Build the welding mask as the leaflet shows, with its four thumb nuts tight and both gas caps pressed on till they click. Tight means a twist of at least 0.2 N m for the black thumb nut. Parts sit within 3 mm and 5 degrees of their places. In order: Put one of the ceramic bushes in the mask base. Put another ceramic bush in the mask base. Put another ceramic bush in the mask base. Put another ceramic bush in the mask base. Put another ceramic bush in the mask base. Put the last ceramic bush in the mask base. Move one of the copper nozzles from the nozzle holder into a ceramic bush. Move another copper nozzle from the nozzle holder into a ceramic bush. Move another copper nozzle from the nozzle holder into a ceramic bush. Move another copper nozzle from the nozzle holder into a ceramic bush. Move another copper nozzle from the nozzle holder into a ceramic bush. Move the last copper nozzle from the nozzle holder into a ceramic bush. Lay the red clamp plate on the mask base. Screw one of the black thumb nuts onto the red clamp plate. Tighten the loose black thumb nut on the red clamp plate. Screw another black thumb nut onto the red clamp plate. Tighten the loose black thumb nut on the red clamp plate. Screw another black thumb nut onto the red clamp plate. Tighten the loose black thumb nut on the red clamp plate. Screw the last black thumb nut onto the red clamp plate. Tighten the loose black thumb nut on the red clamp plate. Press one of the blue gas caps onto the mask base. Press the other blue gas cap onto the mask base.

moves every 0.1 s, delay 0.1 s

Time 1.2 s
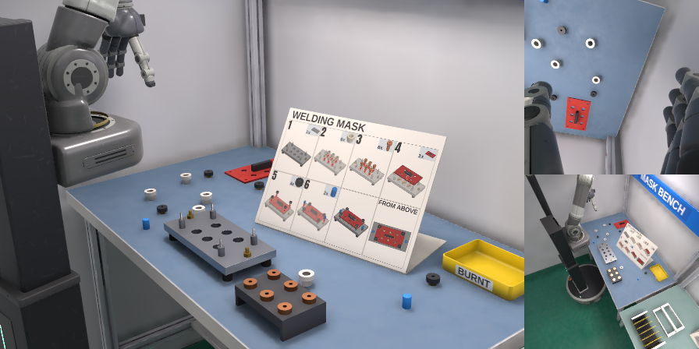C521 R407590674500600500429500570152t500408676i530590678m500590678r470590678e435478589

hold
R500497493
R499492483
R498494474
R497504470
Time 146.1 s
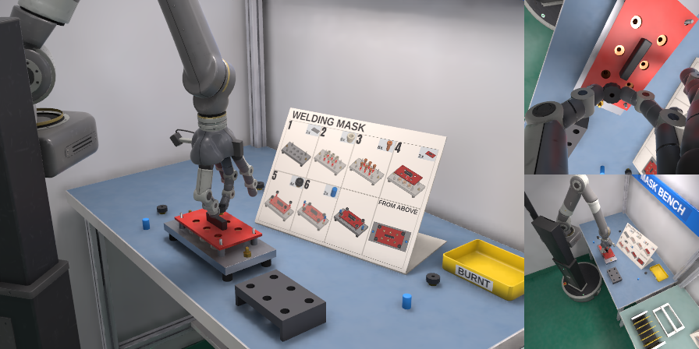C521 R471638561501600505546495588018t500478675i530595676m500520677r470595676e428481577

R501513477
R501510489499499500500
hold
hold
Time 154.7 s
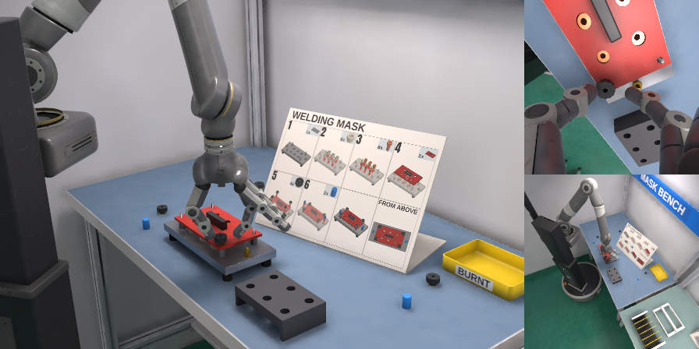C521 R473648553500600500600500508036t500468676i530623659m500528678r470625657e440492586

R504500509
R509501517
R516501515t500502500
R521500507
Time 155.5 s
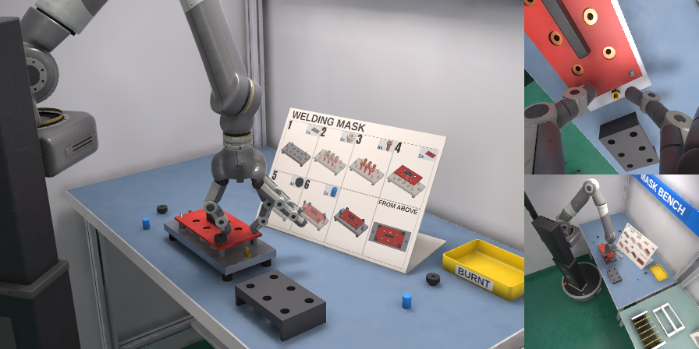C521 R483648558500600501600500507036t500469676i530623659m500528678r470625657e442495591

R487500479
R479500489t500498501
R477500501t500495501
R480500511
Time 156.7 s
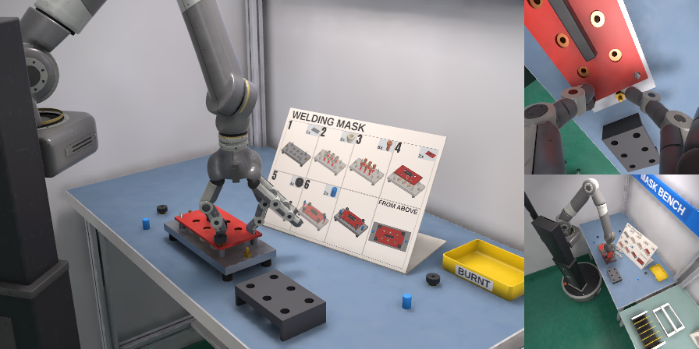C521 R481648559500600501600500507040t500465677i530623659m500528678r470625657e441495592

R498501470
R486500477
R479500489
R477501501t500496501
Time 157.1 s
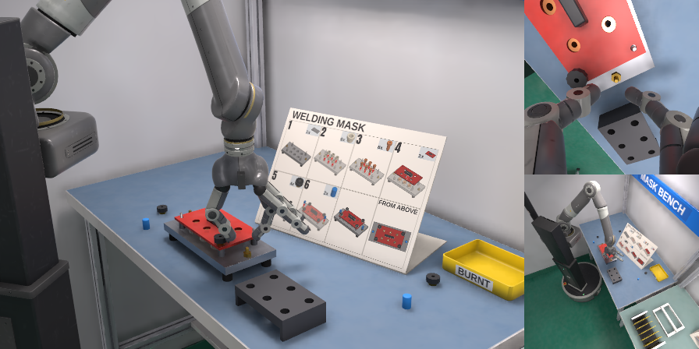C521 R482648549500600501600500507032t500473675i530623659m500528678r470625657e444495586

R481501511
R486501518t500495501
R488504515t500495501
R490506508
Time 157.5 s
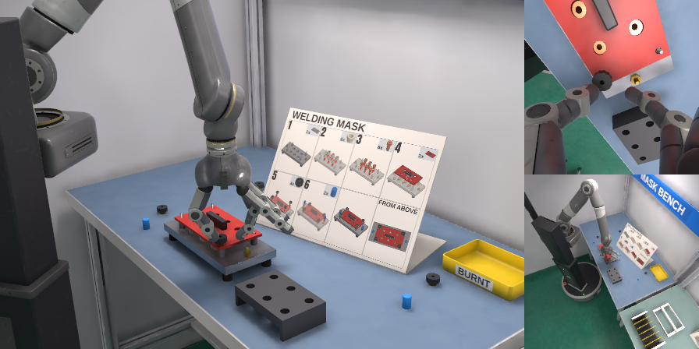C521 R474648551500600500600500508034t500471676i530623659m500528678r470625657e440492585

R494505501
Rt500501500
hold
R500499500
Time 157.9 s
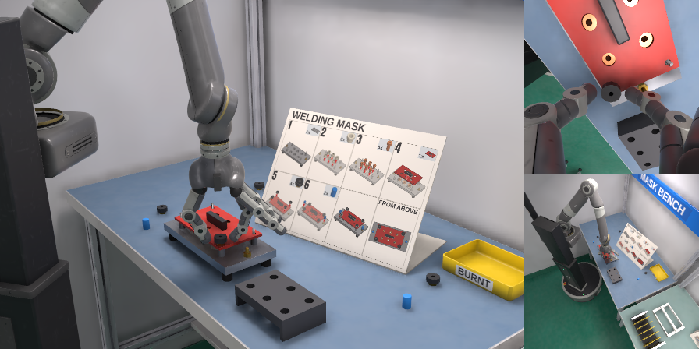C521 R471650553500600500600500508037t500468676i530623659m500528678r470625657e440492584

R500499499500498500500
R500500500500486500500
R500500500500474500500
R500500500500468500500
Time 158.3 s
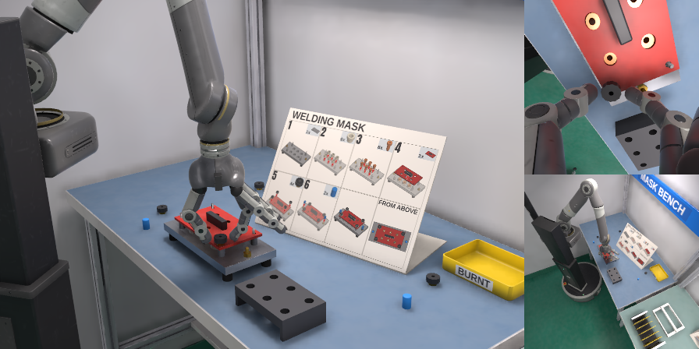C521 R471650553500600500599500517036t500469676i530623659m500528678r470625657e440492583

R500500500500470500500
R500500500500482500500
R500500500500494500500
R500500500
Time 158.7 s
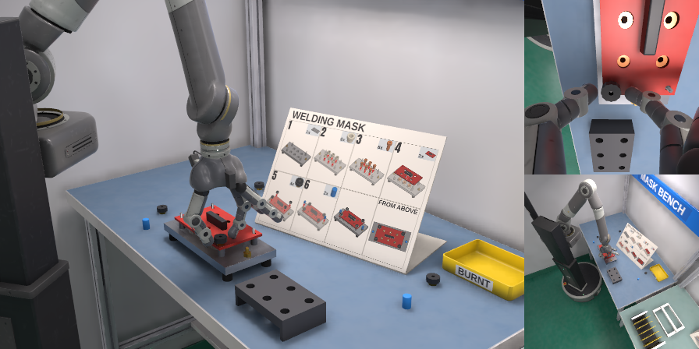C521 R471650553500600500584500554036t500469676i530623659m500528678r470625657e440490577

hold
Rt500505500m500497501
Rm500496501
R500501500t500505500m500495500
Rt500505500m500494500
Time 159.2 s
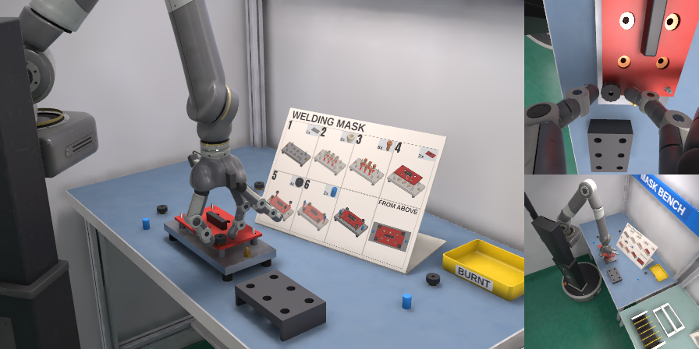C521 R471650553500600500584500555031t500472676i530623659m500526678r470625657e440490577

R500501500t500505500m500494500
R500501500t500501500m500494500
R500501500500504500500t500505498i500502498m500492497
R500501500500524500500t500516494i500499501m500476490r500497503e503505514
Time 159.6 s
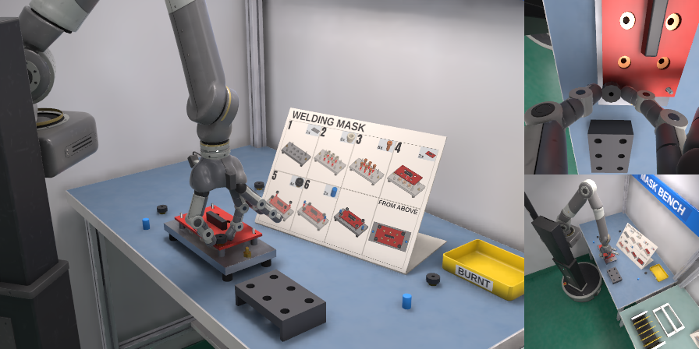C521 R471650553500600500584500555023t500475676i530623659m500522679r470625657e440490577

R500501500500545500500t500526488i500495504m500462480r500493506
R500501500500554500500t500529486i500492507m500458476r500491507
R500500500500556500500t500529487i500491507r500492506
R500500500500556500500i500492506r500492506
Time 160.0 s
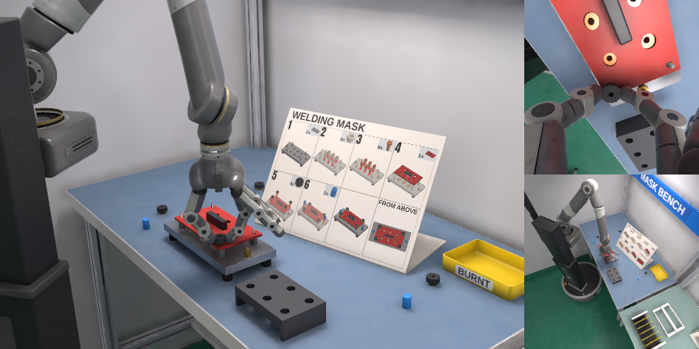C521 R471650552500600500600500500019t500477675i530618663m500519678r470619662e441493585

R500500500500556500500i500492505m500459477r500492505
R500500500500556500500i500494504r500492505
R500500500500556500500i500494504r500492505e502517533
R500500500499555500500i500493504r500492505
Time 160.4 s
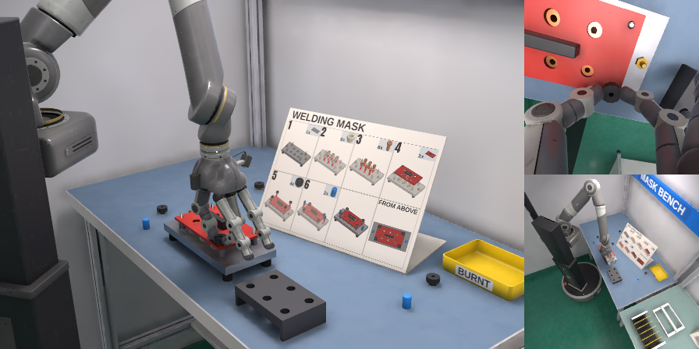C521 R471650552500600500565500424018t500478675i530608670m500519677r470609669e442498597

R501500500500551500500i500495503r500492505
R500500500500533500500
R500500500500512500500i500497501r500496502
hold
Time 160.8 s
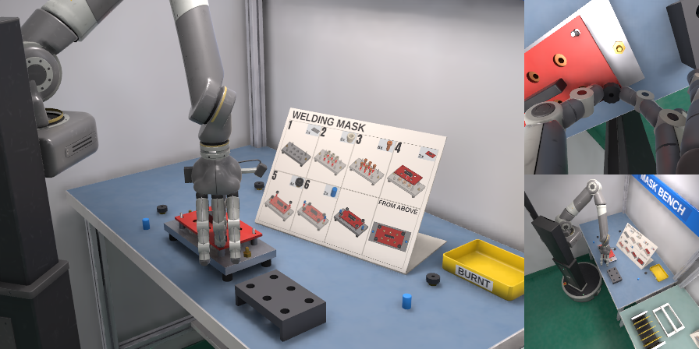C521 R471650552500600500502500400019t500477675i530603673m500520678r470600674e442505608

hold
R500499500t500516494m500475489
Rt500501500i500502500m500497500r500501500
R500499500t500499500m500501500
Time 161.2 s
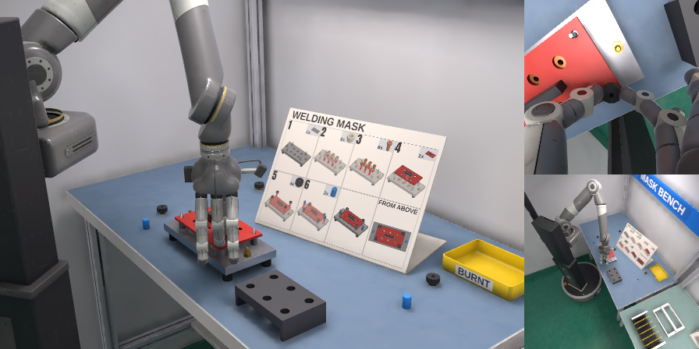C521 R471650552501600499501499400019t500477675i530600674m500520678r470598675e442505608

R500498500t500497500i500501500m500502500
R500497500t500497499m500503499
R500495500500501501500t500493499i500505497m500507499r500506496
R499493500t500490500i500510493m500511500r500513492
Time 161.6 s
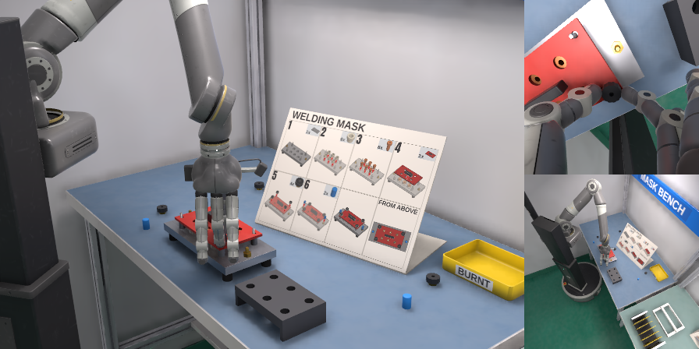C521 R471650553501600500500500400025t500474676i530601674m500523678r470599675e441504608

R500492500t500493500i500511492m500508500r500514491
R500494500t500496501i500511492r500515490
Ri500514489r500513490
Ri500512491r500511491
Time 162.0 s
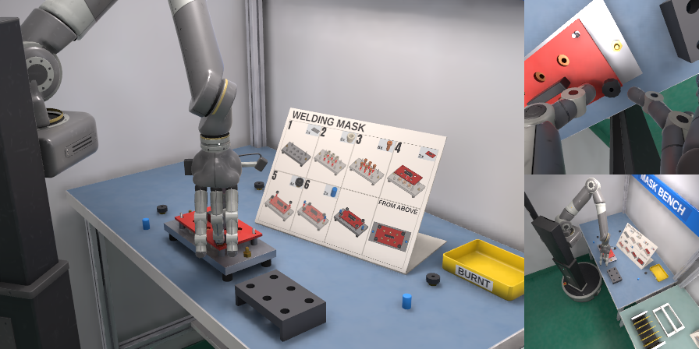C521 R471647553500600500499500400042t500466675i530612667m500532678r470613666e439503609

Rt500499500
R499499501500498500500i500504497
R499490506500490500500r500505496
R498481514500481500500
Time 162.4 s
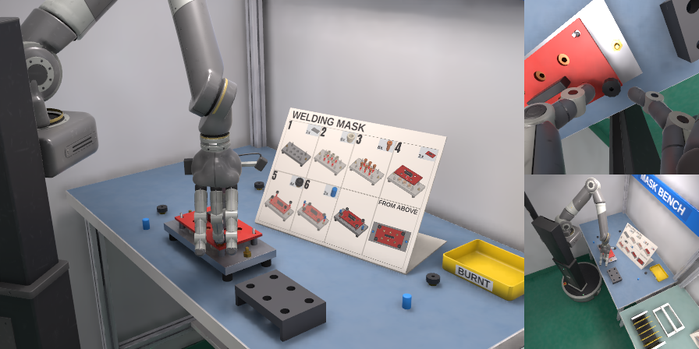C521 R471646553500600500500500400043t500465676i530625657m500532678r470621660e439502609

R495484527500473500500r500503497
R492493537500468500500r500501499
R492498542500465500500
R493500543500465500500
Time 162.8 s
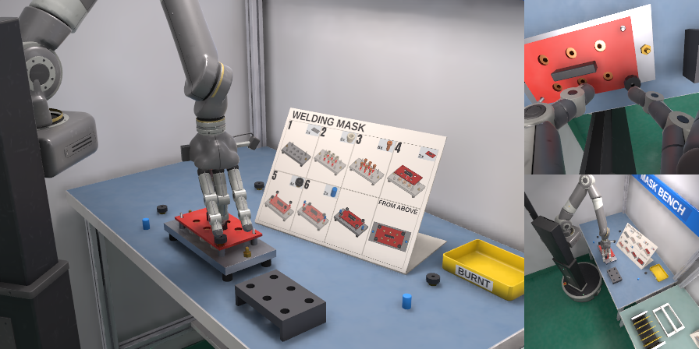C521 R468640563500600500538499407044t500465676i530624658m500532678r470625657e428493609

R491500542500466500500
R490500542500466501500
R489500541500465501500
R487500541501466500500
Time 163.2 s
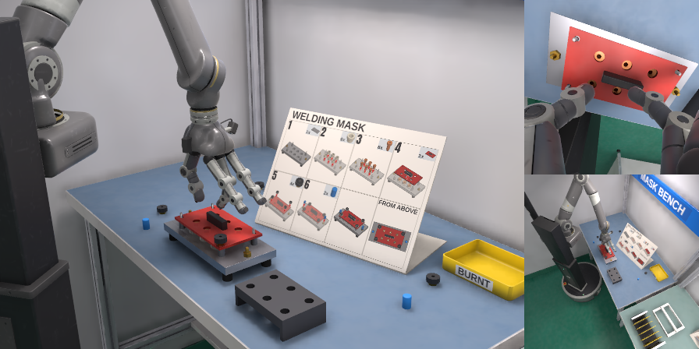C521 R464640582500600499580499440044t500465676i530624658m500532678r470625657e418488611

R484499540501466500500
R482499538500466500500
R480500538500466500500
R478500537501466501500
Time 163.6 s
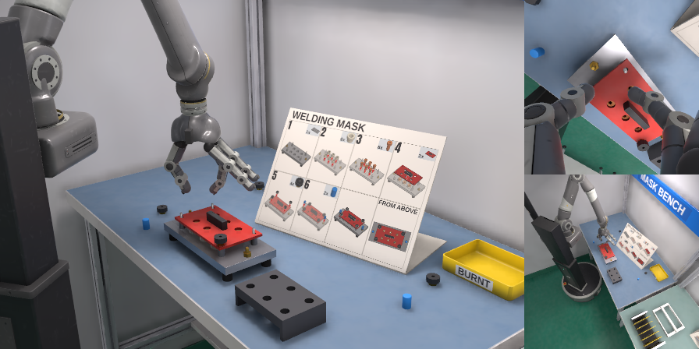C521 R456640599501600499599499490044t500465676i530624658m500532678r470625657e410484611

R475500535501465501500
R474500534500465500500
R473502533500466500500
R472505532500466501500
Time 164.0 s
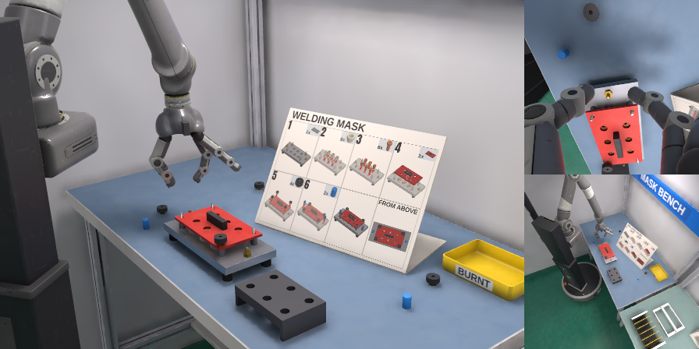C521 R445640615501600500590499543044t500465676i530624658m500532678r470625657e403481610

R473510530500466501500
R475517529501466500500
R480526524501466500500
R486532517500467501500
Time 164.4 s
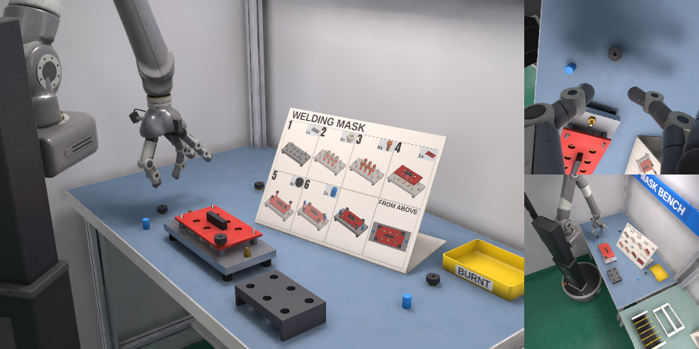C521 R432645628501600500555500583044t500465676i530624658m500532678r470625657e401483614

R493533509501472501500
R497529503501478501500
R499517500501488500500
hold
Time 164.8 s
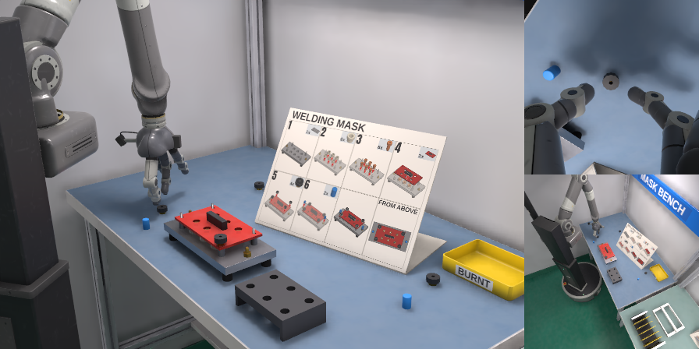C521 R428659633500600499514501599044t500465676i530624658m500532678r470625657e413493622

hold
hold
hold
hold
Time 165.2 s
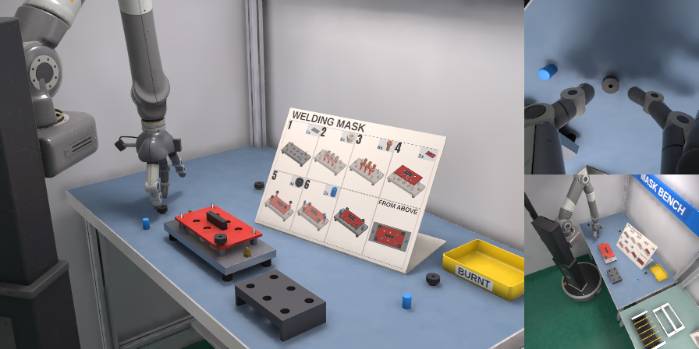C521 R428660633500600500512500599044t500465676i530624658m500532678r470625657e415494621

R500509500t500505500m500496500
R501517499
R501516499m500496500
R500510500t500505500m500496500
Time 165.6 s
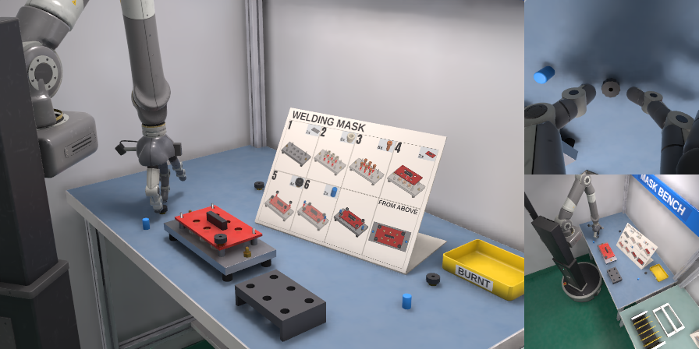C521 R428664633500600500512500599039t500468676i530624658m500530678r470625657e418497623

R499505500t500505500m500496500
Rm500496500
Rt500505500m500496500
Rt500505500m500496500
